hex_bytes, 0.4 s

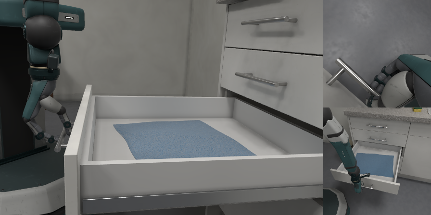R -222 231 627, 59 80 13, -78 60 -17, 14, tips 14 29 124, 20 59 124, 5 58 123. Camera 738, 1 23 97, 100 -5 0

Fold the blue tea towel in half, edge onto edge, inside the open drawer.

8705BE4F47F46B36B374B8047E28088088888097F4885813
